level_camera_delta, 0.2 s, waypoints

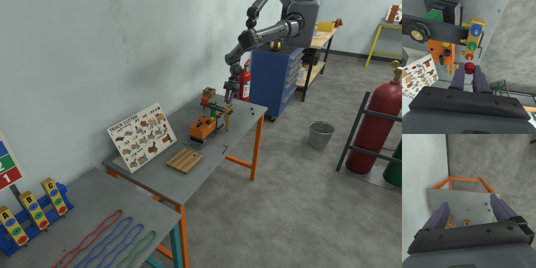R 399 655 2213, 0 100 0, 95 0 -31, 94. L 172 802 1546, -23 91 -34, 84 1 -55, 22. Base. Camera 1079, -1 57 82, 100 1 0

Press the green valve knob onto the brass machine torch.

R500500500500500500500 L493510489500500500478 B500500500
